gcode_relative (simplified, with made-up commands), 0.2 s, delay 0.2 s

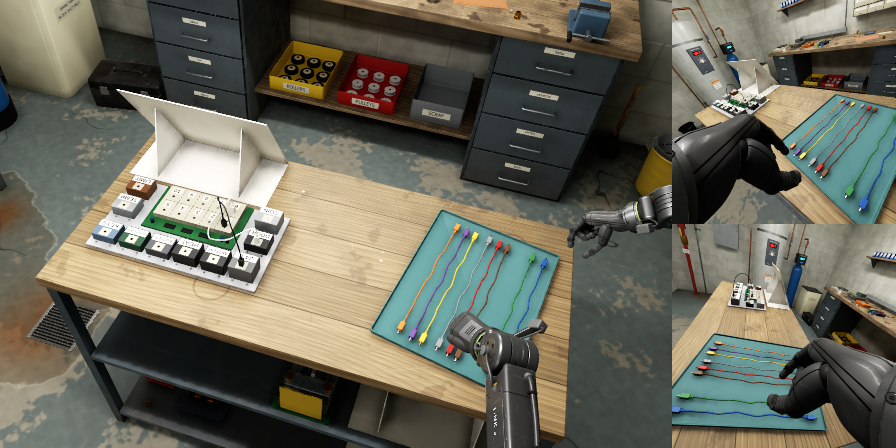R 577 -168 255, 0 42 -91, 100 0 0, 14, tips 13 21 104, 13 58 105, 5 37 62, -8 34 55, -18 33 50. L 576 176 255, 0 -43 -90, -100 0 0, 14, tips 13 -21 104, 13 -58 105, 6 -37 62, -9 -34 55, -18 -33 50. Base. Camera 324 795 1214, 49 -46 -74, -65 -76 5

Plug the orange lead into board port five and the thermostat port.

T1 G91 G1 X0.0 Y0.0 Z0.0 A0.0 B0.0 C0.0 S13.4
T2 G91 G1 X0.0 Y0.0 Z0.0 A0.0 B0.0 C0.0 S13.4
M100 (base) 22.0 -51.7 4.4
